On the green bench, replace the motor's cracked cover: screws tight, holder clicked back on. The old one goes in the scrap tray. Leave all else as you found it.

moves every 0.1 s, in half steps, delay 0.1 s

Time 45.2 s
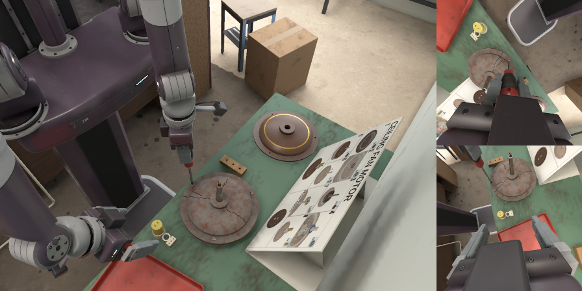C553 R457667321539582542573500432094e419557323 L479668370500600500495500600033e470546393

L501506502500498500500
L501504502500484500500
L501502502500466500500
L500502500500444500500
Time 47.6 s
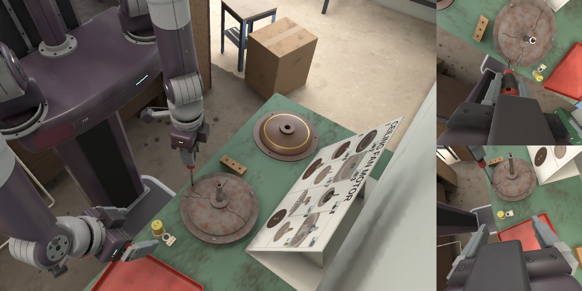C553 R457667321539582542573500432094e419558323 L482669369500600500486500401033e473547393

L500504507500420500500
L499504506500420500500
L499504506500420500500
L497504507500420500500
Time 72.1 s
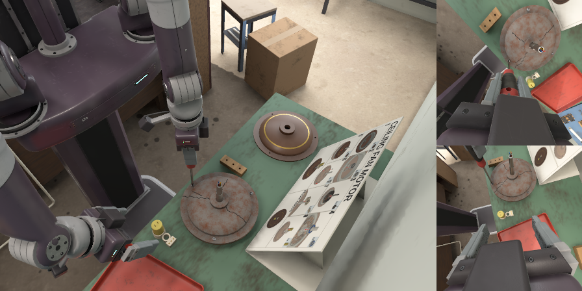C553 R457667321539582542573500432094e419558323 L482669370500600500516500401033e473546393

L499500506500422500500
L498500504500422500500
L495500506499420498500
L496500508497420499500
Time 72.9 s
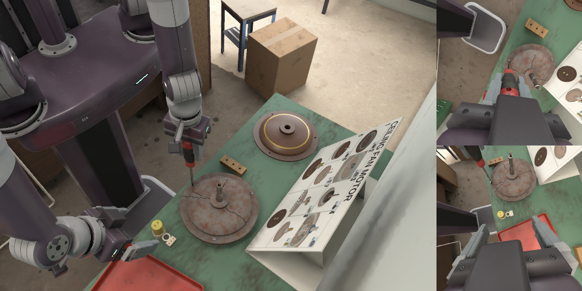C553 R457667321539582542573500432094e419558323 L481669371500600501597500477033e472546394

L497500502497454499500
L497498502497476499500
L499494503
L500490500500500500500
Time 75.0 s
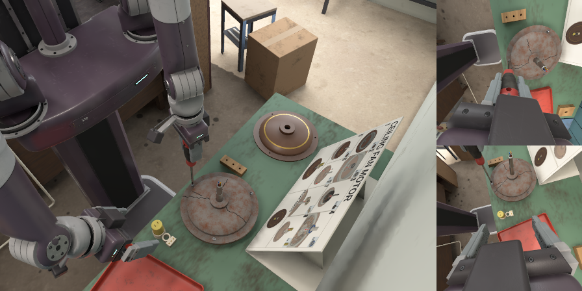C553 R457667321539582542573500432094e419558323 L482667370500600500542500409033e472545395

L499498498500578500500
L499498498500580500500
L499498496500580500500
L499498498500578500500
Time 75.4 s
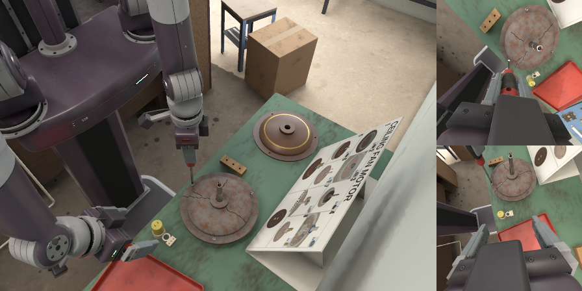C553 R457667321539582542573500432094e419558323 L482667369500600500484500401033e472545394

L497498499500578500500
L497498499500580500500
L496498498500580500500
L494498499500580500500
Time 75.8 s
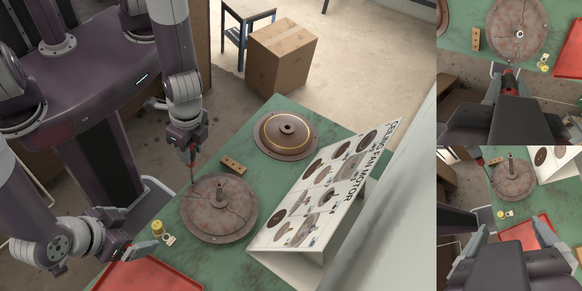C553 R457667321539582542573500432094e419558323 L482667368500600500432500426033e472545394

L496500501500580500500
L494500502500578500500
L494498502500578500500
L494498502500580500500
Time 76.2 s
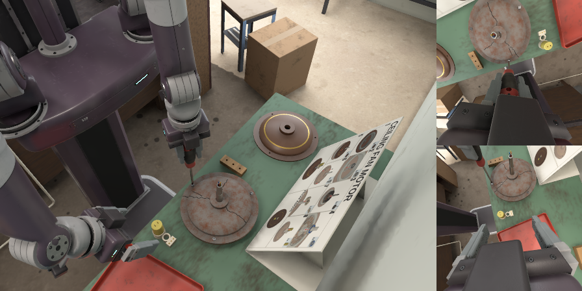C553 R457667321539582542573500432094e419558323 L481667368500600500403500476033e471545394

L495498503500580500500
L495498503500578500500
L493498505499578498500
L495498506499580498500
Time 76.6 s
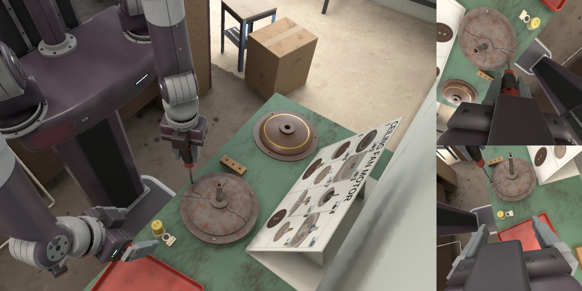C553 R457667321539582542573500432094e419558323 L480667368500600500406500534033e470545394

L496498505500580500500
L497498507500580500500
L499498506500578500500
L499498506500578500500
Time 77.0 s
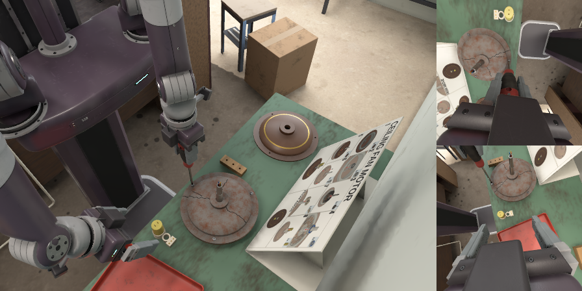C553 R457667321539582542573500432094e419558323 L479667369500600500441500581033e470545394

L499498506500576500500
L499498506500564500500
L501498504500546500500
L499502503500524500500
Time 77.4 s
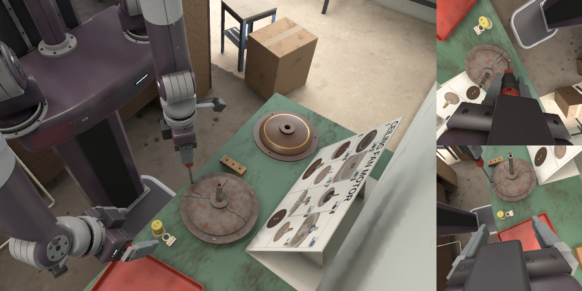C553 R457667321539582542573500432094e419558323 L479667369500600500488500599033e470545394

L499506503
L499506503
L497504507497498499500
L498502504497484499500
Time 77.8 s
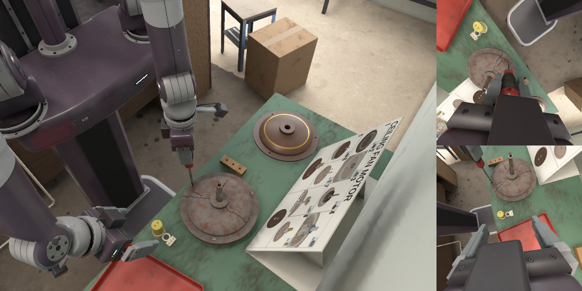C553 R457667321539582542573500432094e419558323 L479668369500600501494499600033e470546393

L499500498500466500500
L499498498500446500500
L502498499498430501500
L500498500497422499500
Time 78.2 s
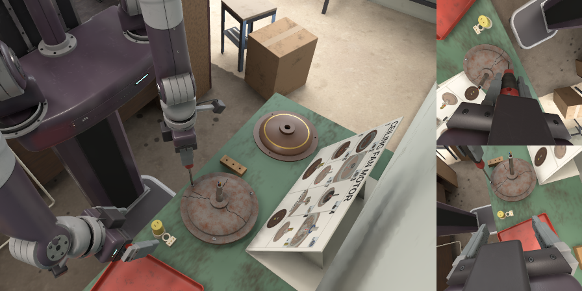C553 R457667321539582542573500432094e419558323 L479669369500600500465500594033e471546393

L503498498500422500500
L503498498500422500500
L504498499500420500500
L501500502499420498500
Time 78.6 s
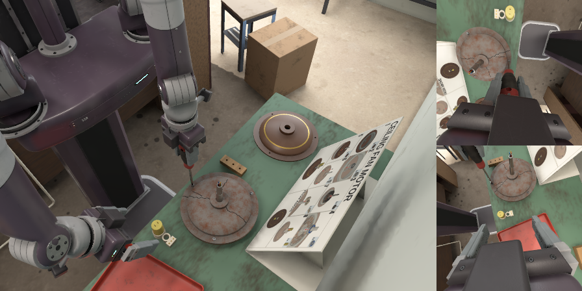C553 R457667321539582542573500432094e419558323 L479668368500600500419500559033e471546393

L501500502499422498500
L504500502500422500500
L505500504498420501500
L506500505498420501500
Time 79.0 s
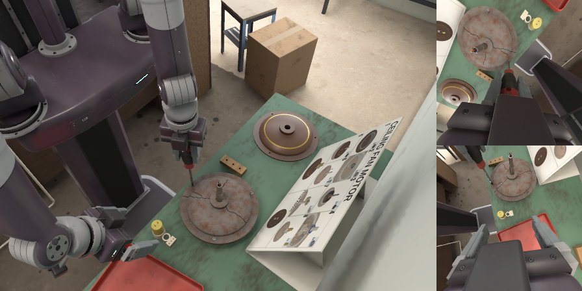C553 R457667321539582542573500432094e419558323 L480668368500600500400500504033e471546393

L504500502500422500500
L505500504500422500500
L505500504500422500500
L505500507500420500500
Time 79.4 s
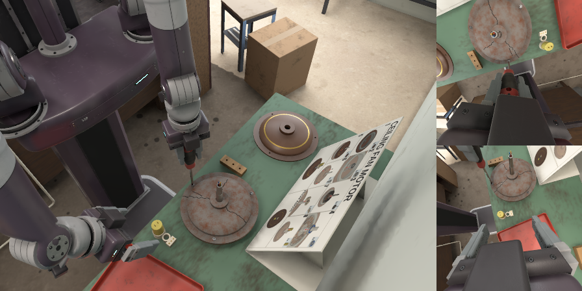C553 R457667321539582542573500432094e419558323 L481668368500600499415499448033e472546393

L505498507500420500500
L503498508500422500500
L501498504502422499500
L501498504502420499500
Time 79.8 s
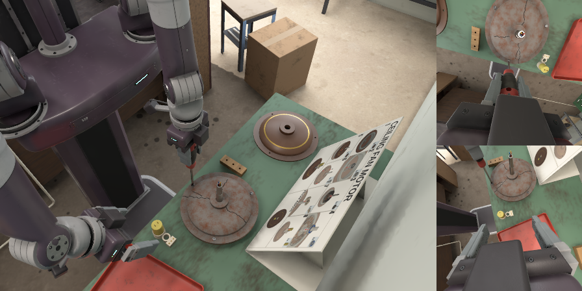C553 R457667321539582542573500432094e419558323 L482668369500600499458499409033e472546393

L500498507500420500500
L500498507500420500500
L500498507500422500500
L499498506500422500500
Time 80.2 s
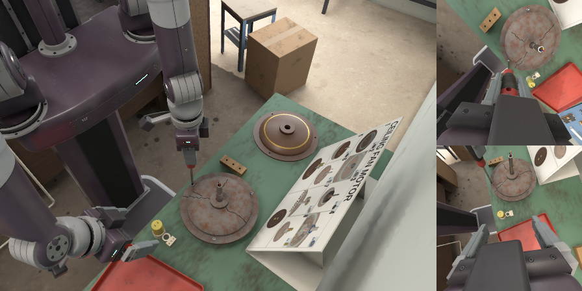C553 R457667321539582542573500432094e419558323 L482668370500600500516500401033e473546394

L497498507500420500500
L497498507500420500500
L497498507500420500500
L496500505500420500500
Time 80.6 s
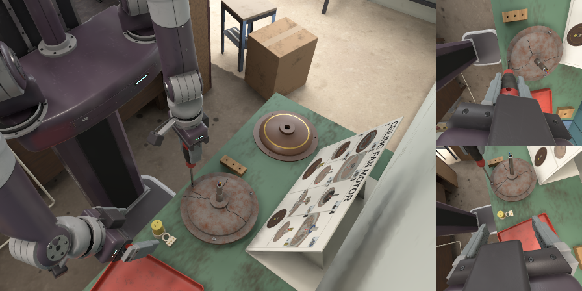C553 R457667321539582542573500432094e419558323 L482668371500600500568500427033e472546394

L493500507499422498500
L493498507499422498500
L495498503500424500500
L498498501501436502500
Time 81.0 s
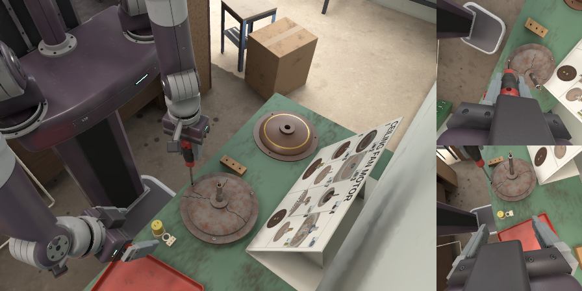C553 R457667321539582542573500432094e419558323 L481668371501600500597499477033e472546394

L497498502500454500500
L499496503500476500500
L499492503
L499490503
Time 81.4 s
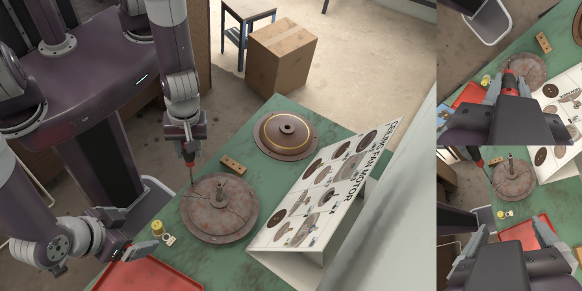C553 R457667321539582542573500432094e419558323 L481668371500600500600500505033e472545395

L499490503
hold
hold
hold
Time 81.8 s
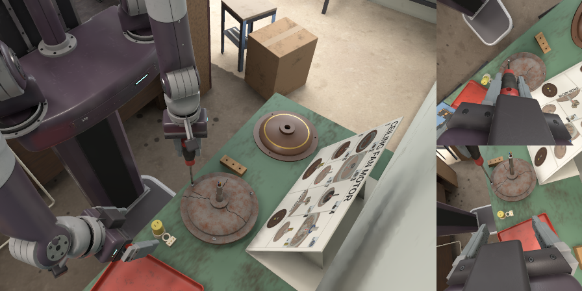C553 R457667321539582542573500432094e419558323 L481667371500600500600500505033e471545395

L501498502500516500500
L502498503498534501500
L504498502498554501500
L499498503499570498500
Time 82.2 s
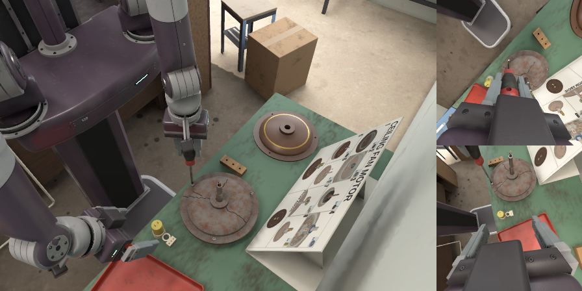C553 R457667321539582542573500432094e419558323 L481667371499600500598500481033e472545395

L501498502499578498500
L503498501500578500500
L503498501500578500500
L503498498500580500500
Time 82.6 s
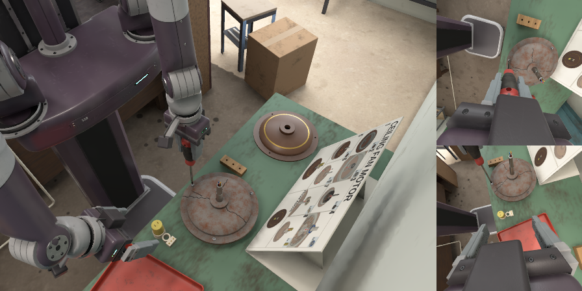C553 R457667321539582542573500432094e419558323 L482667371500600500572500431033e472545395

L502498496500580500500
L501498497500578500500
L501498497500578500500
L501498497500580500500
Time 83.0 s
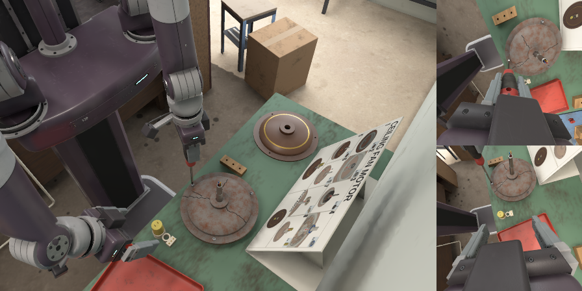C553 R457667321539582542573500432094e419558323 L482667370500600500521500402033e472545395

L499500498500580500500
L497500499500578500500
L497498499500578500500
L498498497500580500500
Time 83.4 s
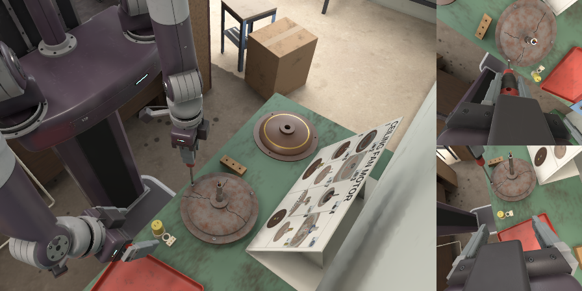C553 R457667321539582542573500432094e419558323 L482667369500600500464500407033e472545394

L496498498500580500500
L496498501500580500500
L496498501500578500500
L496498501500578500500
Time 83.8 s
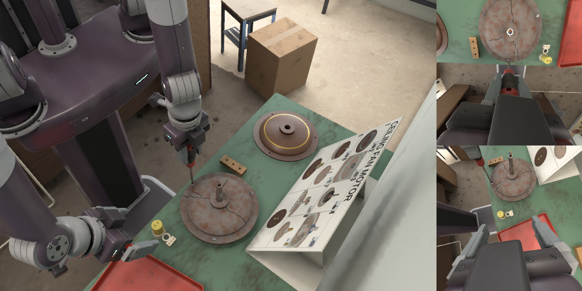C553 R457667321539582542573500432094e419558323 L481667368500600500418500443033e471545394

L494498499500580500500
L496498501500580500500
L497498502500580500500
L498498504498578501500
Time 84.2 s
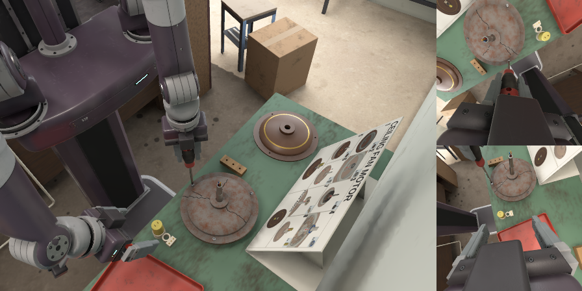C553 R457667321539582542573500432094e419558323 L480667368500600500400500499033e471546394

L496498505498578501500
L496498505500580500500
L493498507499580498500
L493498507499578498500
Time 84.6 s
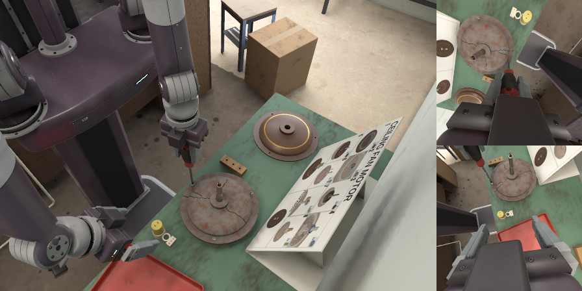C553 R457667321539582542573500432094e419558323 L480667369500600500416500554033e470545394

L496498505500578500500
L497498507500580500500
L499498506500580500500
L499498506500576500500
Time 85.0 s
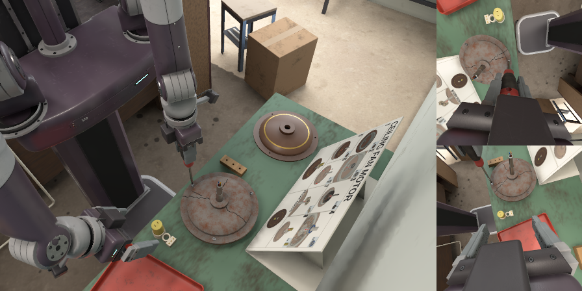C553 R457667321539582542573500432094e419558323 L479667369500600500460500592033e470545394

L499498506500562500500
L497500507499546498500
L498504504499524498500
L498506501500508500500
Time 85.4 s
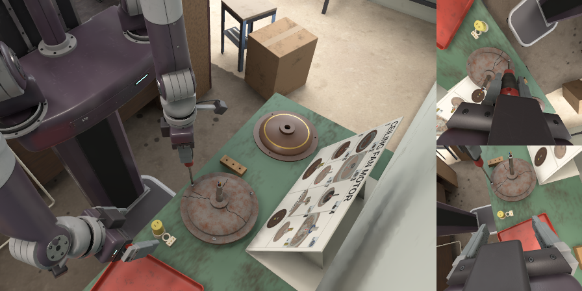C553 R457667321539582542573500432094e419558323 L479667370500600500494500600033e470545394

L500506500
L500506500500498500500
L500504500500484500500
L501502502498466501500
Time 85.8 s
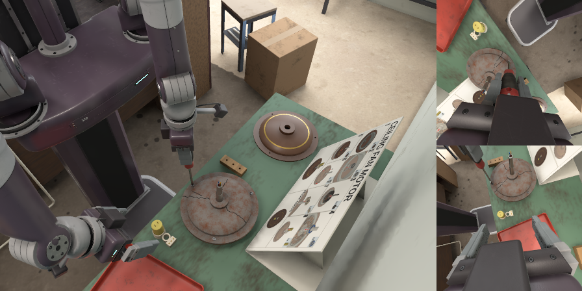C553 R457667321539582542573500432094e419558323 L479668369500600500490500600033e470546393

L501502502498444501500
L497502499499428498500
L501502497500422500500
L501502497500420500500
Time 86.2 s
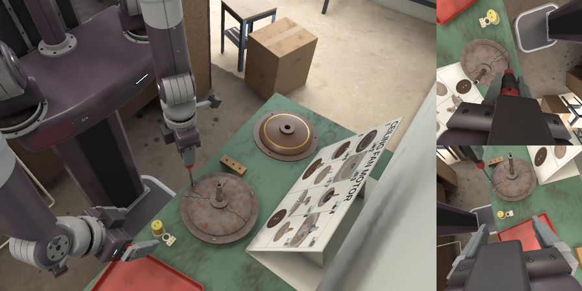C553 R457667321539582542573500432094e419558323 L479668369500600500446500584033e470546393

L503502501498418501500
L504502499498418501500
L503502498500420500500
L504502499500420500500
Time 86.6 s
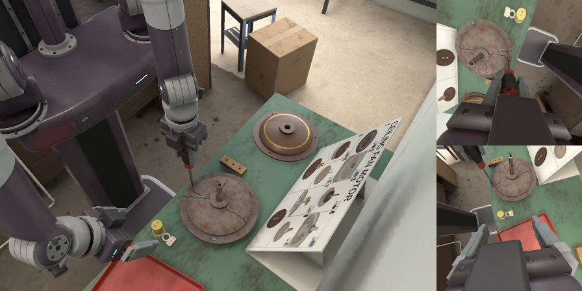C553 R457667321539582542573500432094e419558323 L480668368500600500408499540033e471547393

L501502502499418498500
L502502503499418498500
L506502505498420501500
L506502505498420501500
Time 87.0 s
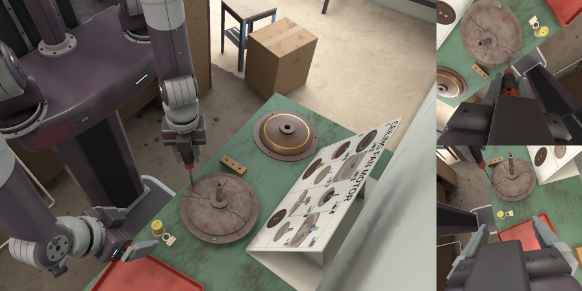C553 R457667321539582542573500432094e419558323 L481668368500600500402500482033e472547393

L503502505500418500500
L502502503502418499500
L503502505500420500500
L500502507499420498500
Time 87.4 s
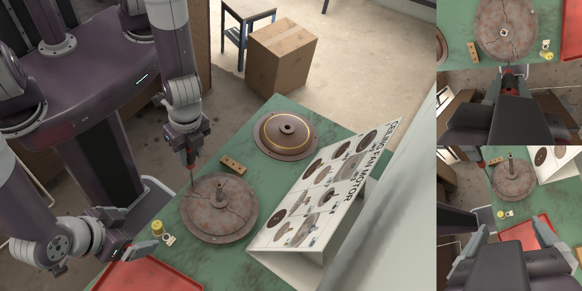C553 R457667321539582542573500432094e419558323 L482668368500600500428500431033e472547393

L500502507499418498500
L502502506500418500500
L500502507500420500500
L500502507500420500500
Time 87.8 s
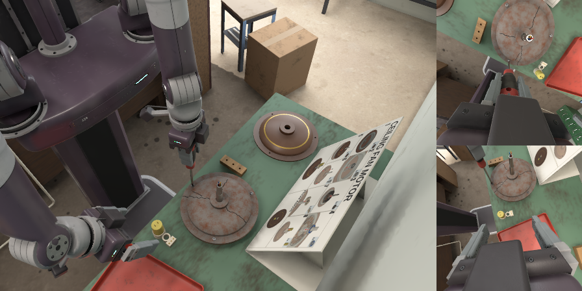C553 R457667321539582542573500432094e419558323 L482668369500600500479500402033e472546393

L501502512498420501500
L501502512498418501500
L498502508500418500500
L498502504503418501500
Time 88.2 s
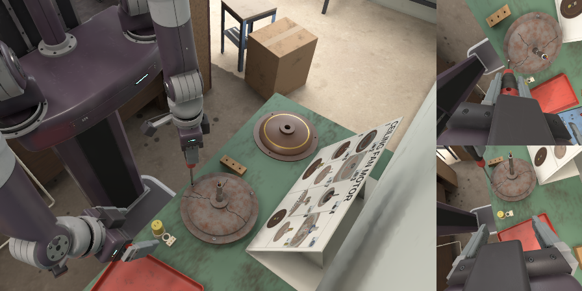C553 R457667321539582542573500432094e419558323 L482668370500600499537499407033e473546394

L496502508500420500500
L497502507500420500500
L495502506500418500500
L495502506500418500500
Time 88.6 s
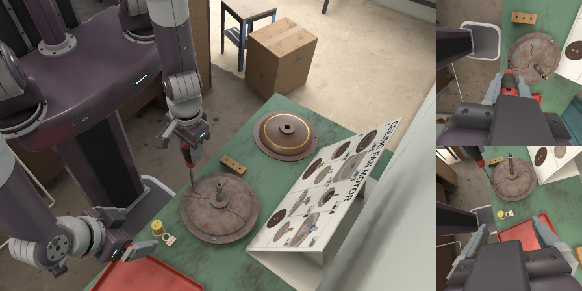C553 R457667321539582542573500432094e419558323 L482668371500600500582500443033e472546394

L496502508498420501500
L497502502501422502500
L497502502501436502500
L495500503500452500500
